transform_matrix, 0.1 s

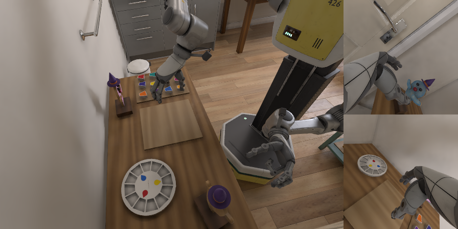R 660 -128 221, 0 1 -100, 100 -5 0, 89, tips 10 -2 134, 25 103 136, 7 104 135, -11 44 71. L 557 252 144, 100 -8 1, -8 -100 0, 89, tips 10 2 134, 26 -103 135, 7 -104 135, -11 -43 71. Camera 886 307 689, -29 -57 -77, -85 52 -7
right matrix: 0.048 0.999 0.002 0.660 0.999 -0.048 0.011 -0.128 0.011 0.001 -1.000 0.221; gripper: 0.089; thumb: 0.010 -0.002 0.134; index: 0.025 0.103 0.136; middle: 0.007 0.104 0.135; ring: -0.011 0.044 0.071
left matrix: -0.006 -0.078 0.997 0.557 0.002 -0.997 -0.078 0.252 1.000 0.002 0.006 0.144; gripper: 0.089; thumb: 0.010 0.002 0.134; index: 0.026 -0.103 0.135; middle: 0.007 -0.104 0.135; ring: -0.011 -0.043 0.071

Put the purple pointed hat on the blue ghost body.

right matrix: 0.070 0.998 -0.004 0.655 0.998 -0.070 0.006 -0.157 0.006 -0.004 -1.000 0.215; thumb: 0.010 -0.001 0.134; index: 0.025 0.103 0.135; middle: 0.007 0.103 0.135; ring: -0.011 0.043 0.071
left matrix: -0.005 -0.077 0.997 0.557 0.002 -0.997 -0.077 0.252 1.000 0.002 0.005 0.144; index: 0.025 -0.104 0.135; ring: -0.011 -0.044 0.070
